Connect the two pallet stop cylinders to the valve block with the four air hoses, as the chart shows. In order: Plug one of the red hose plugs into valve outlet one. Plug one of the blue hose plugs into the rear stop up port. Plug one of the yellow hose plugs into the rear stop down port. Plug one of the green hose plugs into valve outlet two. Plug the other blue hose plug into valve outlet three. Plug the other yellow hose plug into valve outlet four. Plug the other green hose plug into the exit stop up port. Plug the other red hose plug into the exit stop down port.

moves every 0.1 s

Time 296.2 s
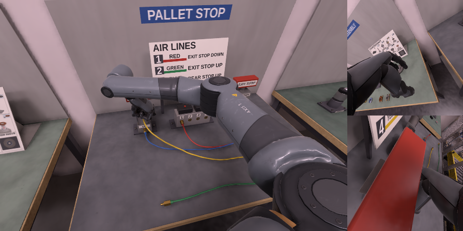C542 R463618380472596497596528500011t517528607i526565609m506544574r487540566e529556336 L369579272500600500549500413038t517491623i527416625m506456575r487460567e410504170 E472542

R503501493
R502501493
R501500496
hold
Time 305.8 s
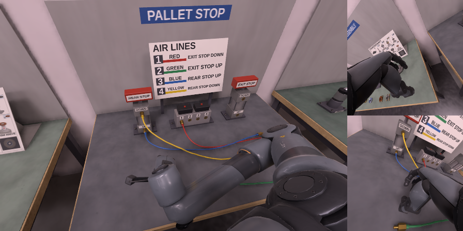C542 R487635319480598502513500599016t517524608i526569609m506544575r487540567e577584320 L369579272500600500549500413038t517491623i527416625m506456575r487460567e410504170 E472542

R513518476501494500500e523533460
R515518476501495500500e521521466
R514517479501496500500
R511515482500496500500
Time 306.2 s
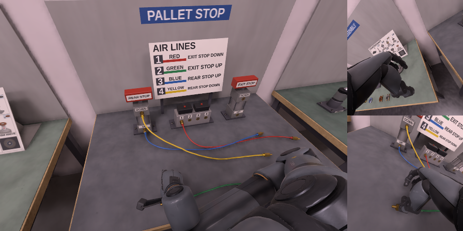C542 R493642309481598502505499600016t517524608i526569609m506544575r487540567e586594306 L369579272500600500549500413038t517491623i527416625m506456575r487460567e410504170 E472542

R508512484500497500500
R507510487500498500500
R506507490500498500500
R505505493
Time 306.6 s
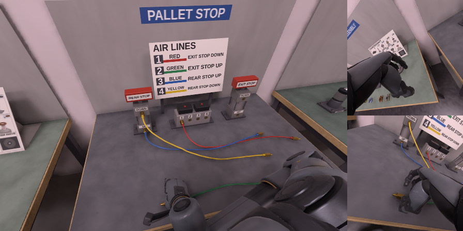C542 R496646303480598502502499600016t517524608i526569609m506544575r487540567e590593303 L369579272500600500549500413038t517491623i527416625m506456575r487460567e410504170 E472542

R503503496500499500500
hold
hold
R500500500
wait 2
R501501500
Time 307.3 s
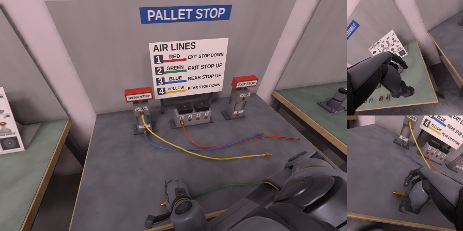C542 R496647303480598502501499600016t517524608i526569609m506544575r487540567e590593303 L369579272500600500549500413038t517491623i527416625m506456575r487460567e410504170 E472542

R501503500
R502506500500501500500
R503508500
R502509499
